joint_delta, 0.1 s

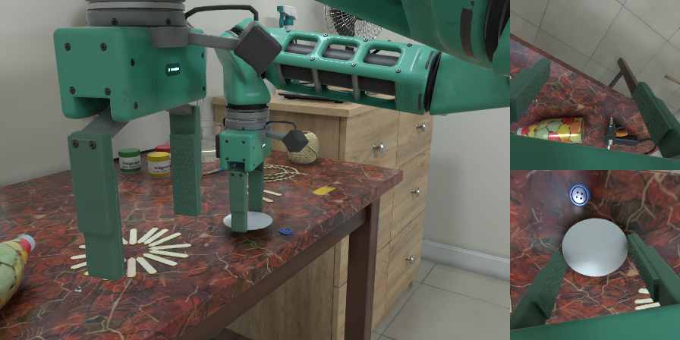R joints 11 -16 52 60 140 118 127, 456 -320 21, 1 0 -100, -4 100 0, 75. L joints -26 -27 79 57 55 -141 81, 401 40 155, 0 0 -100, 0 100 0, 104. Torso joints 289. Camera 223 327 289, 31 -91 -27, -95 -32 -1

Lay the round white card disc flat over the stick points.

R497503500499499503502498
